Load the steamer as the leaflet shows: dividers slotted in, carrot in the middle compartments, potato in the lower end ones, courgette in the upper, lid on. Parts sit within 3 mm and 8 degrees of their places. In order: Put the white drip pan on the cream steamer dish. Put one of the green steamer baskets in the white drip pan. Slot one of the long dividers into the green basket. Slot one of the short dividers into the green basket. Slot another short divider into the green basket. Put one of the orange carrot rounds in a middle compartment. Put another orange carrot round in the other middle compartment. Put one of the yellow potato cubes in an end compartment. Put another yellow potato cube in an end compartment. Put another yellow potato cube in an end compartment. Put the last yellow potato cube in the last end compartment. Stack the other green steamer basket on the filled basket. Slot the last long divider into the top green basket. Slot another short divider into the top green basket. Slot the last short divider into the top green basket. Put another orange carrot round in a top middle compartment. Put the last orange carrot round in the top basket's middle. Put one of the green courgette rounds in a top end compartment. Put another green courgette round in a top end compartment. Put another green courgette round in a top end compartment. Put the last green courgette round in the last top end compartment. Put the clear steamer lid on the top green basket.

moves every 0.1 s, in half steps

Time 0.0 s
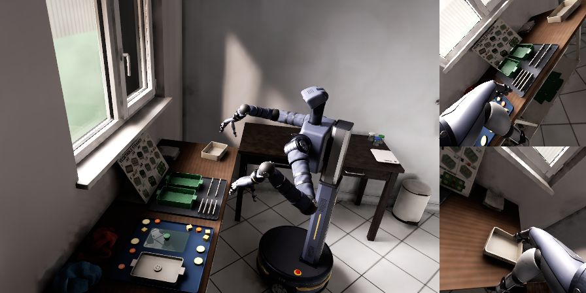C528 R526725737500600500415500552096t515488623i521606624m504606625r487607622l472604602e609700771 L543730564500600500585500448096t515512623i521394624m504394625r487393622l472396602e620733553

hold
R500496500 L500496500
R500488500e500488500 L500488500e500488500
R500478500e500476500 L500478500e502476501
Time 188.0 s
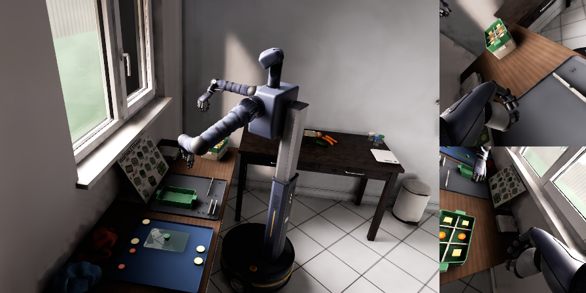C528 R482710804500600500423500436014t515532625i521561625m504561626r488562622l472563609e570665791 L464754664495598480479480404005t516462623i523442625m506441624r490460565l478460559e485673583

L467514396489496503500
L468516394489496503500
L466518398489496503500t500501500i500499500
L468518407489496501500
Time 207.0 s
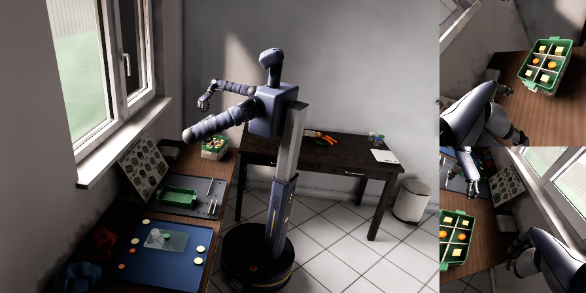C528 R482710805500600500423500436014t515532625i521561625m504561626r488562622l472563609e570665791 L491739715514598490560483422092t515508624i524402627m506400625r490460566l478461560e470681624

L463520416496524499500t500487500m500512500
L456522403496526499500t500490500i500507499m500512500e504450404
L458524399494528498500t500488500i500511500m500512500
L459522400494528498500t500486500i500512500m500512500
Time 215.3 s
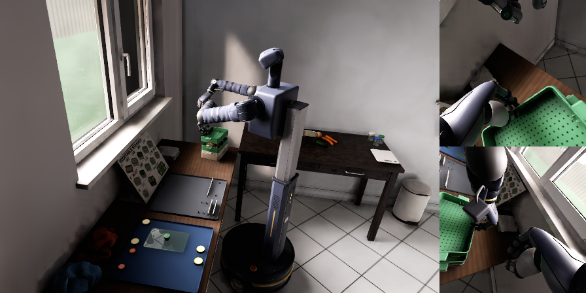C528 R482710805500600500423500436014t515532625i521561625m504561626r488562622l472563609e570665791 L488740768533593486586464465000t515459624i524446625m505446625r490459559l480462554e487675685

L501508515
L501502504500498500500
hold
hold
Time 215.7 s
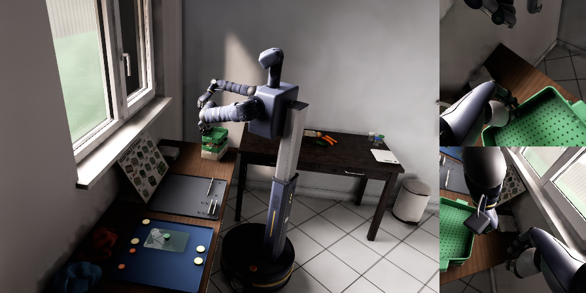C528 R482710804500600500423500436014t515532625i521561625m504561626r488562622l472563609e570665791 L488741770533594487587465467000t515459624i524446625m505446625r490459559l480462554e490675688

L501498498501500498500
hold
hold
hold
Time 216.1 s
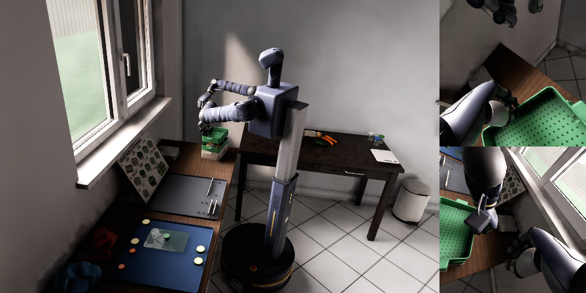C528 R482710804500600500423500436014t515532625i521561625m504561626r488562622l472563609e570665791 L489741770533593487587464467000t515459624i524446625m505446625r490459559l480462554e489675687

hold
hold
hold
hold
L501506498501500503500
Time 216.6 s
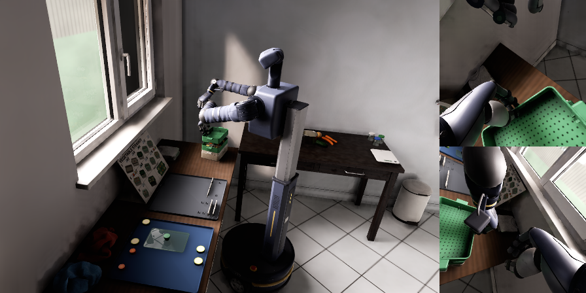C528 R482710804500600500423500436014t515532625i521561625m504561626r488562622l472563609e570665791 L489741770533593487587464467000t515459624i524446625m505446625r490459559l480462554e489675687

L501512496504500506500
L501516496504500506500
L501514498504502506500
L500514500
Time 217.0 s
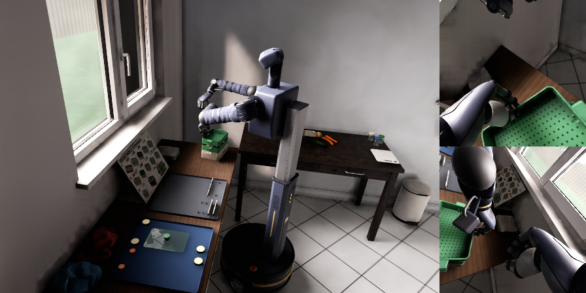C528 R482710804500600500423500436014t515532625i521561625m504561626r488562622l472563609e570665791 L489745770528595490589470465000t515459624i524446625m505446625r490459559l480462554e489678686

L500514500501500503500
L500510500
L500508500
hold
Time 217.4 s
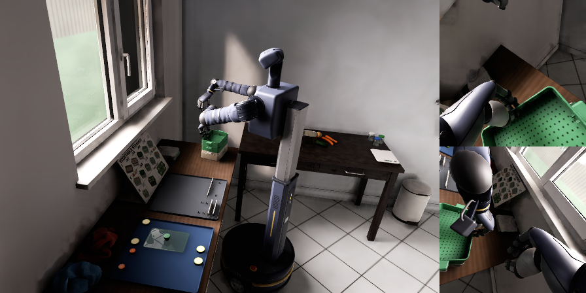C528 R482710804500600500423500436014t515532625i521561625m504561626r488562622l472563609e570665791 L488747770527596491589471465000t515459624i524446625m505446625r490459559l480462554e490679686

L501502498
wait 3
L502500501t502485494i498507497m500507497l499500500
Lt500501500i500501500m500501500l500500501
L502498501t500501500i500498500m500498500l501500500
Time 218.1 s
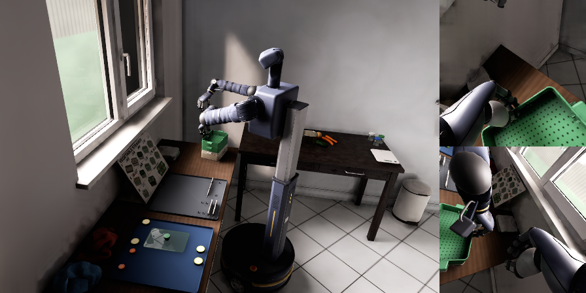C528 R482710804500600500423500436014t515532625i521561625m504561626r488562622l472563609e570665791 L489748770527596491589471465000t515461625i524446625m505446625r490459559l479462554e490679686

Lt500502500i500497500m500497500l501500500
Lt500502500i500496500m500496500
Lt500508499i500492500m500492500r500500502l500500501
Lt500509499r500500503
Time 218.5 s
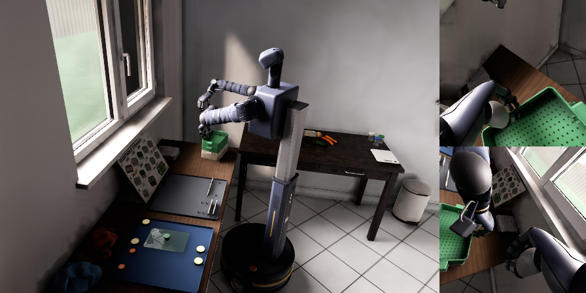C528 R482710804500600500423500436014t515532625i521561625m504561626r488562622l472563609e570665791 L489747770527596491589471465008t514464625i524441625m505441625r490459559l480462554e490679686

Lt501506500m501495500r500500504l500499504
Lr500500504
Li500499500
hold
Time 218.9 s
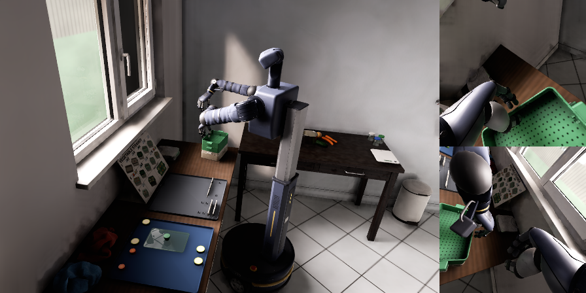C528 R482710804500600500423500436014t515532625i521561625m504561626r488562622l472563609e570665791 L489747770527596491589471465019t515471625i524436625m506436625r491459564l479462558e490679686

L501500498r500500502l500500501
L501486496
L502462494
L505442478501498503500l500499501e466476480
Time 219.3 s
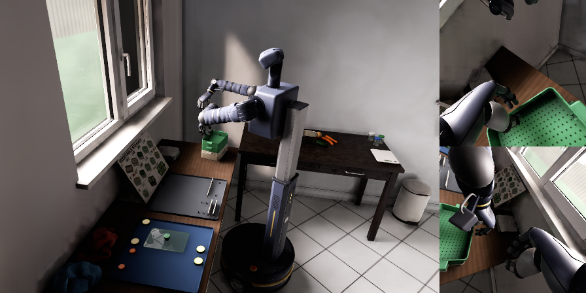C528 R482710804500600500423500436014t515532625i521561625m504561626r488562622l472563609e570665791 L489742769527596491589471465020t515470625i524436625m506436625r491459565l479462559e488678685

L511434449503498505500
L511440422502496507500
L515456404501494509500
L520478395501494509500
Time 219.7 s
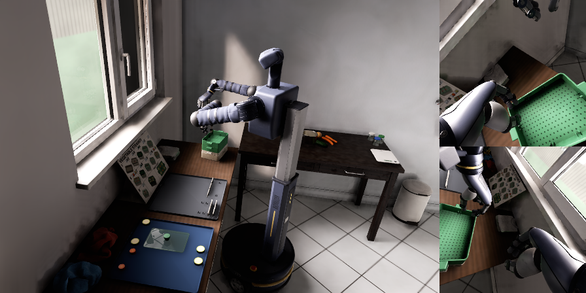C528 R482710804500600500423500436014t515532625i521561625m504561626r488562622l472563609e570665791 L492730751521598494592478468020t515470625i524436625m506436625r491459566l479461560e477675672

L525500392501496509500e468510426
L525516394501496509500e474512426
L521526393501494509500e481518424
L516532394501494509500e487520424
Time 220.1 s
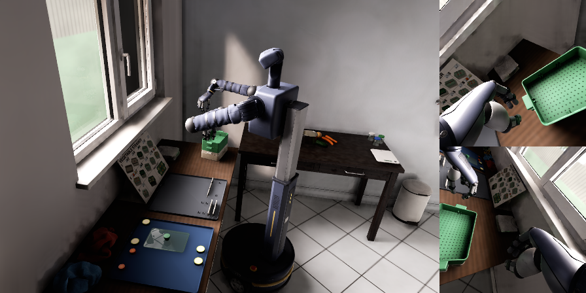C528 R482710804500600500423500436014t515532625i521561625m504561626r488562622l472563609e570665791 L496733731515599497594485470020t515470625i524436625m506436625r491459566l479461560e471678656

L518534394501494509500e492520428
L520536397501496509500
L519538399501496509500
L519540399501494509500
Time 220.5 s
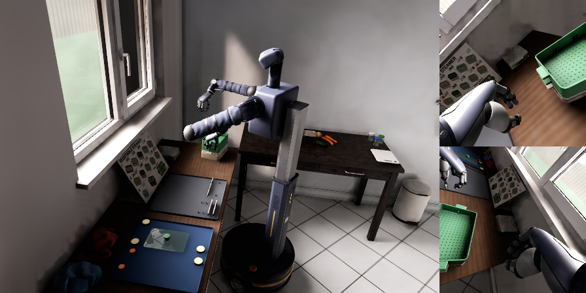C528 R482710804500600500423500436014t515532625i521561625m504561626r488562622l472563609e570665791 L500742706507600499596493474020t515470625i524436625m506436625r491459566l479461560e471682639

L519540399501494511500e508516433
L519540399501494511500e511514436
L521540399501494509500e513514435
L523540400501496509500e517514436
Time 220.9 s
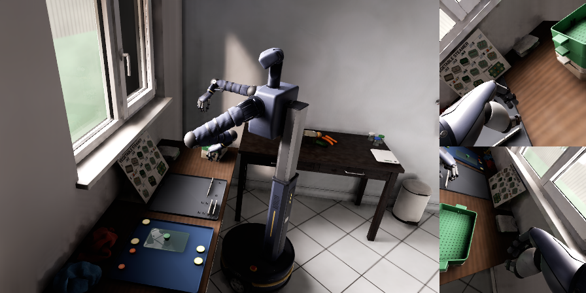C528 R482710804500600500423500436014t515532625i521561625m504561626r488562622l472563609e570665791 L504750686500600501598500478020t515470625i524436625m506436625r491459566l479461560e473686624

L520538401501496511500e521512437
L521538399501494511500e523512438
L521540399501494509500e530512428
L522538402501494509500e544514411
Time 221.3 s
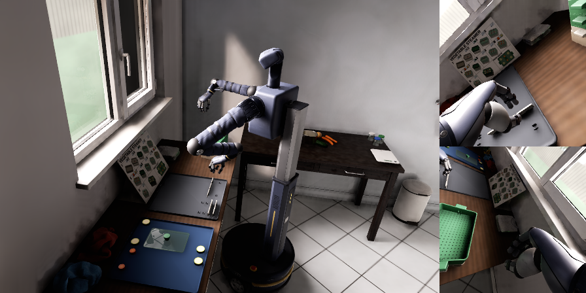C528 R482710804500600500423500436014t515532625i521561625m504561626r488562622l472563609e570665791 L508758664493600502598508482020t515470625i524436625m506436625r491459566l479461560e479689609

L519536405501496509500e550508413
L515532423501496509500e542504432
L509530453e528504461
L503524478
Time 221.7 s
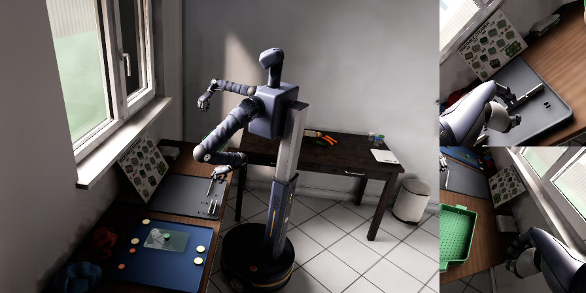C528 R482710804500600500423500436014t515532625i521561625m504561626r488562622l472563609e570665791 L512766647487599502598513485020t515470625i524436625m506436625r491459566l479461560e488690594

L501512492499500502500
L501504496
hold
hold
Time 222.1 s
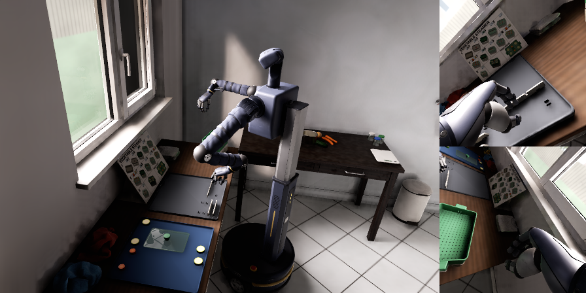C528 R482710804500600500423500436014t515532625i521561625m504561626r488562622l472563609e570665791 L512767646486599502598514485020t515470625i524436625m506436625r491459566l479461560e488690594

hold
hold
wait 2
L468502506499500489500t500496500i500504500m500503500
L439504513498500480500t500492498i499503499m500503499l500500499
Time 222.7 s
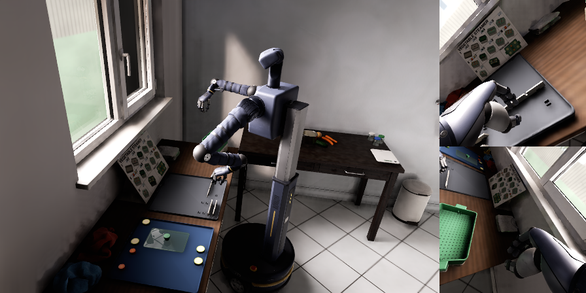C528 R482710804500600500423500436014t515532625i521561625m504561626r488562622l472563609e570665791 L511768647487599502598513485019t515470625i524436625m506436625r491459566l479461560e487688593

L439500511497500482500t500497500i500503500m500503500l500501500
L456498506498500487500t500492498i499503499m500503499l500500499
L475498504499500491500t501486495i499506498m500506497r499500497l500500497
Lt500502500i500500501m500500501r500500501l501500500
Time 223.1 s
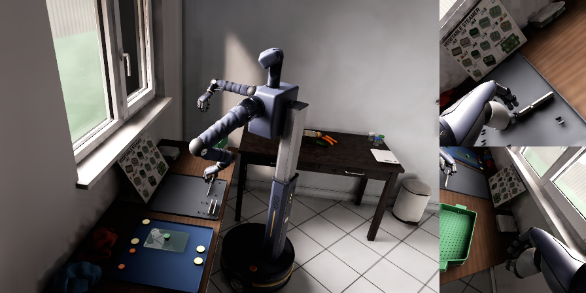C528 R482710804500600500423500436014t515532625i521561625m504561626r488562622l472563609e570665791 L500768649500600500599500485004t515460623i523442624m506441624r490459565l479461559e483679590

Li501498501l500500501
Lr500500502
L498500499
hold
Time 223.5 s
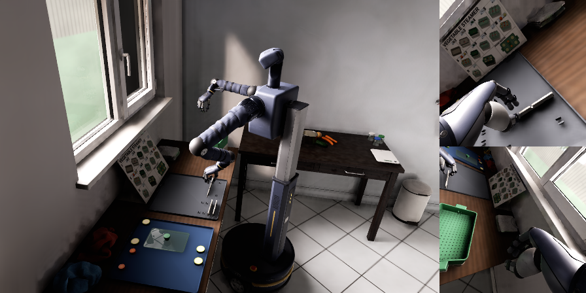C528 R482710804500600500423500436014t515532625i521561625m504561626r488562622l472563609e570665791 L500768649500600500599500485012t515466624i524440625m506440626r490459566l478461560e483678589

hold
hold
L500516500
L499534502
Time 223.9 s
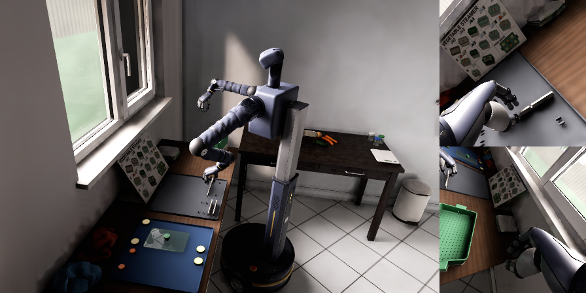C528 R482710804500600500423500436014t515532625i521561625m504561626r488562622l472563609e570665791 L499770649500600500599500485012t515467624i524440625m506440626r490459566l478461560e483679590

L499536502e500520519
L499530502
L500516500
hold
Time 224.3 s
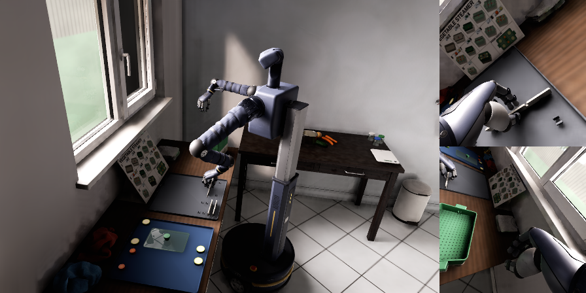C528 R482710804500600500423500436014t515532625i521561625m504561626r488562622l472563609e570665791 L499776649500600500599500485012t515467624i524440625m506440626r490459566l478461560e483682593

hold
hold
L500500500t500497500i500504500m500505499
Lt500496500
Li500505500m500505500
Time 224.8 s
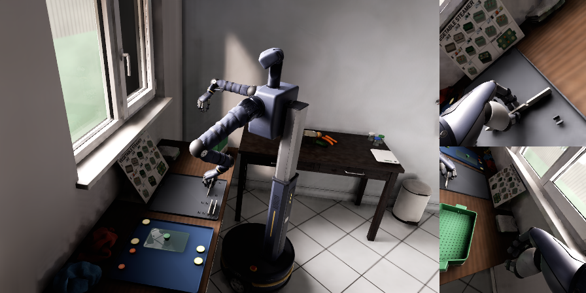C528 R482710804500600500423500436014t515532625i521561625m504561626r488562622l472563609e570665791 L499775649500600500599500485007t515465624i524442625m506443625r490459566l478461560e483682593

Lt500496500i500505500m500504500
Li500505500m500504500
Lt500496500i500505500m500504500
Lt500495498i499502499m500502499r500500499l501500499
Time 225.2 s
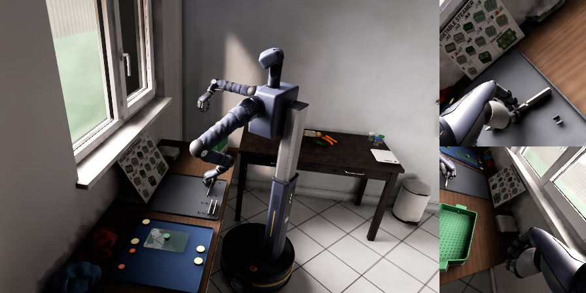C528 R482710804500600500423500436014t515532625i521561625m504561626r488562622l472563609e570665791 L499775649500600500599500485002t515463625i524447626m506447626r490459566l478461560e483682593

Lt501487495i498504497m500505497r500500497l501500497
Lt502481492i497507496m499507495
Lt502483493r500500497
Li498508497m499509496r500500497l501500497
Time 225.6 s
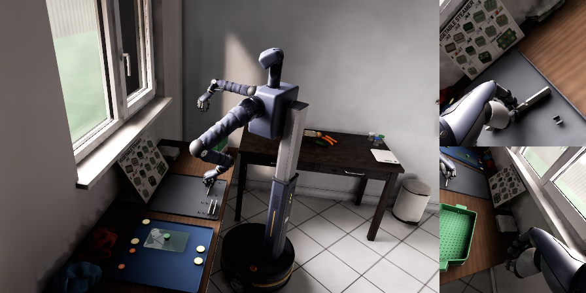C528 R482710804500600500423500436014t515532625i521561625m504561626r488562622l472563609e570665791 L499775649500600500599500485000t515460623i523446625m506446625r490460563l479461557e483682593

Li499509497
Lr500500497
Lr500500497l500500498
hold
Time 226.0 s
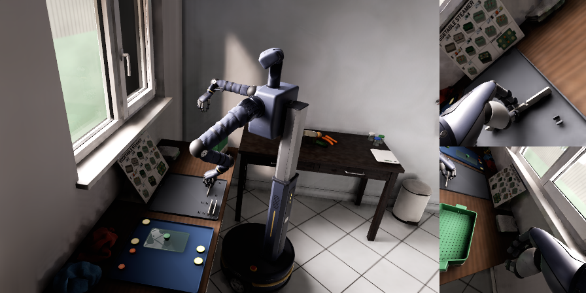C528 R482710804500600500423500436014t515532625i521561625m504561626r488562622l472563609e570665791 L499775649500600500599500485000t515461623i524447625m506447625r490460559l479461554e483682593

hold
Li498508497r500499498l501501501
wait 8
L503476505499502502500
L503452516
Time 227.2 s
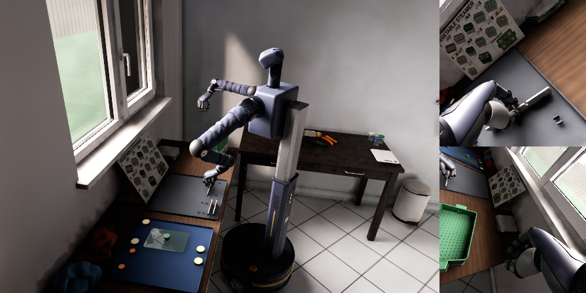C528 R482710804500600500423500436014t515532625i521561625m504561626r488562622l472563609e570665791 L499773649499600500599500484000t515461623i524447625m506447625r491459558l479462554e483682592

L504442544500502500500
L507442574502504501500e482512540
L507444593502506501500e479524565
L505448601499506502500e479530575
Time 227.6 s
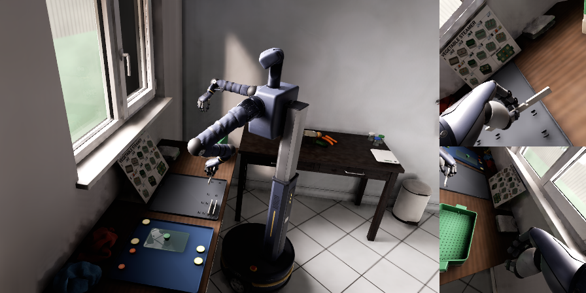C528 R482710804500600500423500436014t515532625i521561625m504561626r488562622l472563609e570665791 L500761663499600501598501481000t515461623i524447625m506447625r491459558l479462554e480683599

L505448599499506502500e484530581
L506446597e485524583
L506442597502504501500e487518589
L506442597501506503500e489514591
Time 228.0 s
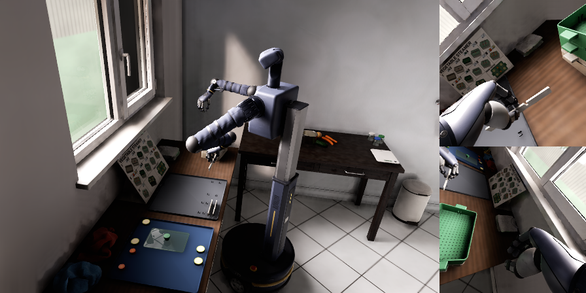C528 R482710804500600500423500436014t515532625i521561625m504561626r488562622l472563609e570665791 L501749685498600501597502478000t515461623i524447625m506447625r491459558l479462554e476689618

L506444597501506503500e492510594
L505444599501506503500e495502597
L505446599501506503500e499498597
L508448597502506501500e505494592
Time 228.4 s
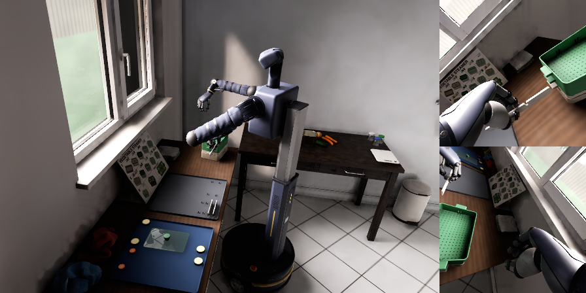C528 R482710804500600500423500436014t515532625i521561625m504561626r488562622l472563609e570665791 L502736707496600502596504473000t515461623i524447625m506447625r491459558l479462554e475690639

L505452599502506501500e510490590
L504460602501506503500e512484590
L503474604501506503500e517484588
L504484609502506501500e523486582
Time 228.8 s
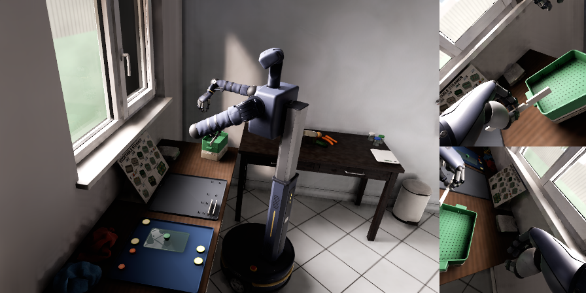C528 R482710804500600500423500436014t515532625i521561625m504561626r488562622l472563609e570665791 L503728727495600502595505470000t515461623i524447625m506447625r491459558l479462554e478687659

L504496609502506501500e529488577
L503506606503506503500e533488572
L504518602503506503500e537492567
L504528596504506501500e541496560
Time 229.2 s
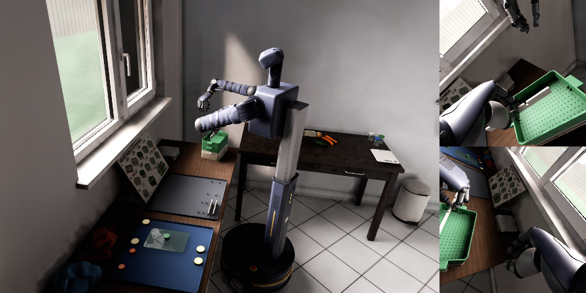C528 R482710804500600500423500436014t515532625i521561625m504561626r488562622l472563609e570665791 L504729753494600503593506465000t515461623i525447625m506447625r491459558l479462554e485684676

L503528568
L502524539
L501516515
L501508503502502501500
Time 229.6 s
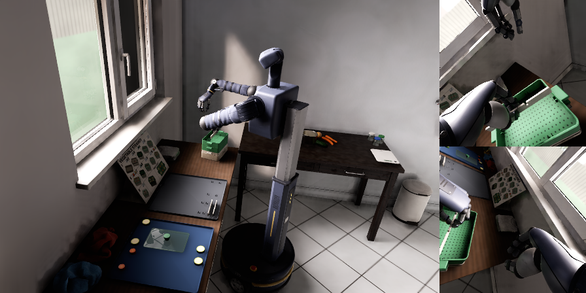C528 R482710804500600500423500436014t515532625i521561625m504561626r488562622l472563609e570665791 L505734764494600504593507464000t515461623i525447625m506447625r491459558l479462554e491685682

hold
hold
L500502500
L500504500
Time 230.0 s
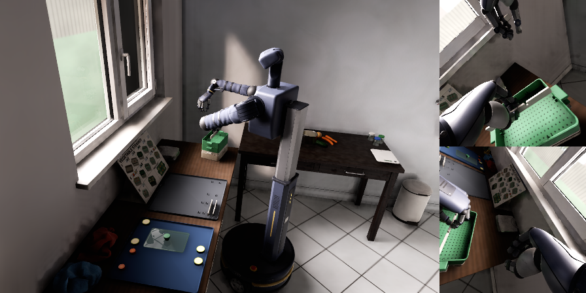C528 R482710804500600500423500436014t515532625i521561625m504561626r488562622l472563609e570665791 L505735764494600504593507463000t515461623i525447625m506447625r491459558l479462554e491685682

hold
hold
hold
L499508497494498506500
